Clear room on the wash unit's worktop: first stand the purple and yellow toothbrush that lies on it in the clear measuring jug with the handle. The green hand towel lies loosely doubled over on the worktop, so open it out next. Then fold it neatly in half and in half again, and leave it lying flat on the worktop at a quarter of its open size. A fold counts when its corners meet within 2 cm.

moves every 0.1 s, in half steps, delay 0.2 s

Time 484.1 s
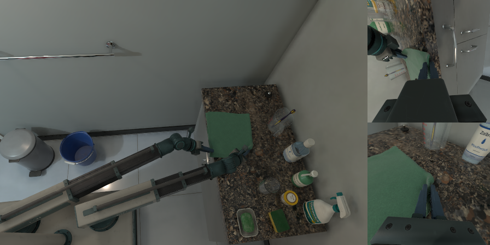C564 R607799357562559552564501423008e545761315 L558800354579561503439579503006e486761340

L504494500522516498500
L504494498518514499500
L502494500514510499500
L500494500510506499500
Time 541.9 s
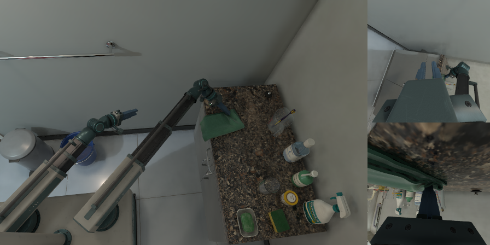C564 R586795410573555460548499588000e526760414 L452789406567546558528411537015e396760349

R508496497
R508496497500498500500
R510494497500496500500
R510494497
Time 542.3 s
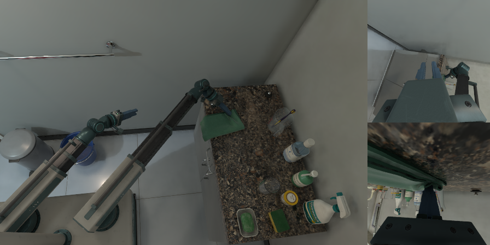C564 R588795410574555461547499588000e527760414 L452789406567546558528411537015e396760349

R510494499502498500500
R510496499502498500500
R508496499500496500500
R506494498
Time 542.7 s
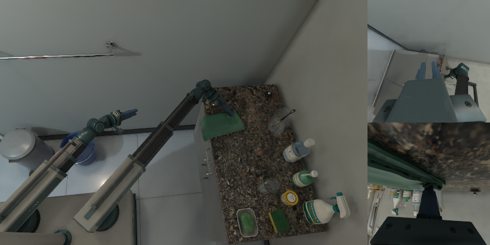C564 R591795410575555463545499589000e528760413 L452789406567546558528411537015e396760349

R504494498
hold
R500496498
hold
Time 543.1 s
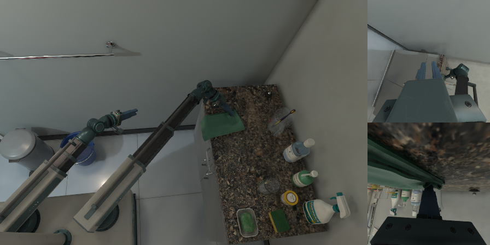C564 R592795410575555464544499590000e530760412 L452789406567546558528411537015e396760349

hold
R500494498
hold
R502496498
R502496496
R502496498500498500500
R502494498
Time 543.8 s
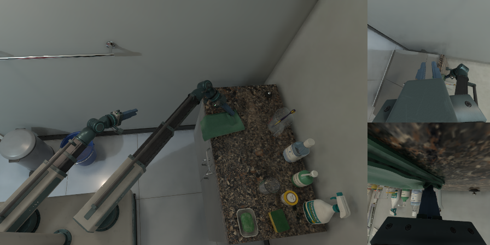C564 R593795410575555464544499590000e530760412 L452789406567546558528411537015e396760349

R502494498
R502496498
R502498498502498502500
R500500498
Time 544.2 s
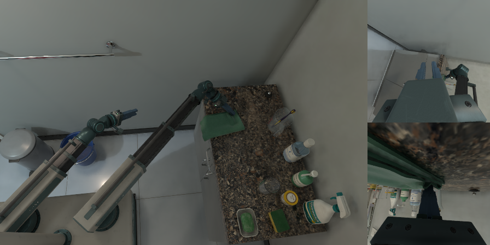C564 R594795410576555464543499590000e531760412 L452789406567546558528411537015e396760349

R498502498502500504500
R500504498504500504500
R500502498504498504500
R500500498
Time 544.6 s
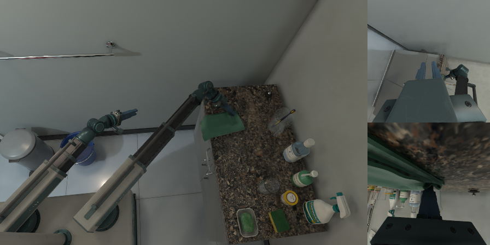C564 R594796410575557465543499590000e532760411 L452789406567546558528411537015e396760349

R502498498
R504498498
R508498499
R510496501
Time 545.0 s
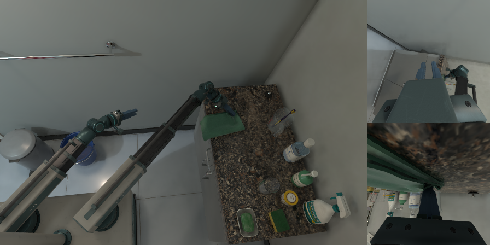C564 R594797410574558467542499591000e532760411 L452789406567546558528411537015e396760349

R512496501
R514498501500498500500
R518498501
R520496501500498500500
